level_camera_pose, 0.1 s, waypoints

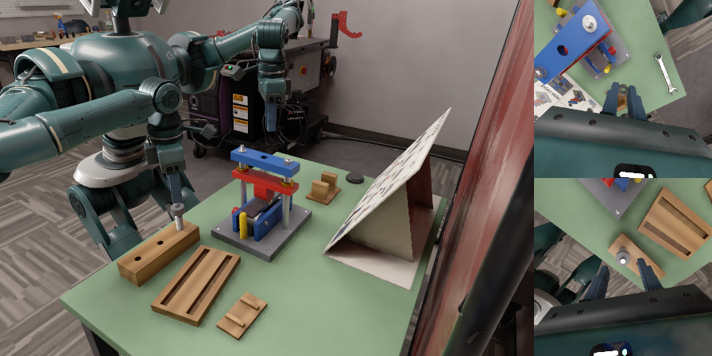R -197 378 619, 0 100 1, 38 1 -93, 50. L 12 290 797, 0 100 1, -17 -1 99, 16. Base. Camera 522, 1 49 87, 100 -1 0
R451595405500600501538501407050 L503573449500600501483499599016 B500500500

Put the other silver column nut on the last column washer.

R451595405500600501537501407050 L493570438499600500456499590000 B501500500
